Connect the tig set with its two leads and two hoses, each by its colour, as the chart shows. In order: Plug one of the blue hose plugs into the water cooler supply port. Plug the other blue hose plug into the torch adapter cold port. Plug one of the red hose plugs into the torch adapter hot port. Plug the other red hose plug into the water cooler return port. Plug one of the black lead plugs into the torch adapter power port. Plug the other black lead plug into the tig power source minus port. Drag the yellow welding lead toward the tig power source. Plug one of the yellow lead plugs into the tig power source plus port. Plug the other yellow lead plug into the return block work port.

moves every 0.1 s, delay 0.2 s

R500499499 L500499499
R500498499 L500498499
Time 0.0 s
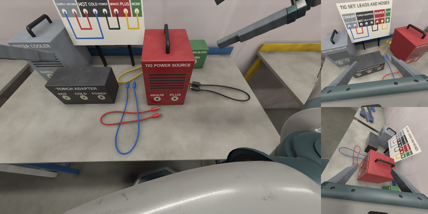C555 R535534343429564530504460592128e636557324 L408551331519561577598493481128e336563250 E484555

R500495499e499496501 L500495499e500496501
R500490499e499491501 L500490499e500492500
R500484498e500486500 L500484498e500486500
R500479498e500480500 L500479498e500480499
R500474498e499476501 L500474498e500476501
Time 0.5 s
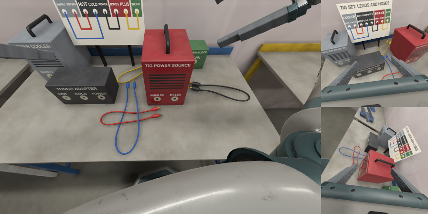C555 R535534344429564530504461592128e636556324 L408550331519561577598493481128e336562250 E484555

R500469499e497473504 L500469499e501473504
R500466499e496470505 L500466499e501471505
R500468499e497471503 L500468499e501472504
R500471499e499473501 L500470499e500472501
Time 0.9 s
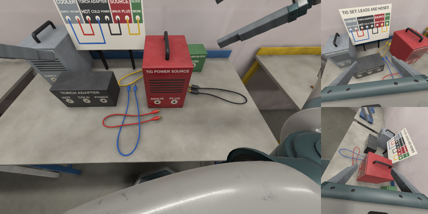C555 R535533343429564530504460592128e635555325 L408550331519561577598493481128e336561251 E484555

R501472498e500474500 L501472499e500473500
R501470498e499472501 L501470499e500472501
R500469499e499472501 L500470499e500472501
R500471499e499473501 L500471499e500473501
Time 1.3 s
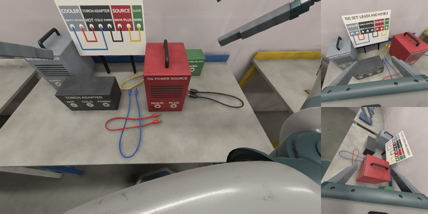C555 R535533343429564530504460592128e635555325 L408549331519561577598493481128e336561251 E484555

R500473499e499475501 L500473499e500475501
R500474498e499476501 L500474498e500476500
R500474498e500475500 L500474498e500476500
R500474498e499475500 L500474498e500476501
